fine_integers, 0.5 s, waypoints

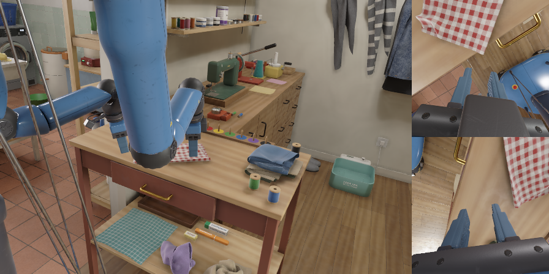R 538 -96 936, 20 3 -98, 83 53 19, 40. L 463 144 907, 26 0 -97, -68 -71 -18, 30. Base. Camera -302 -546 1419, 82 40 -42, 46 -88 7
53794,-9571,93556,14440,26012,1898,3974,46298,14405,90669,-27902,11575,-3631,3047,0,0,0

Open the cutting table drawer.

54464,-8949,93294,6946,28830,1133,3974,43512,9017,85421,-23500,16193,-5155,3747,-29,4,0
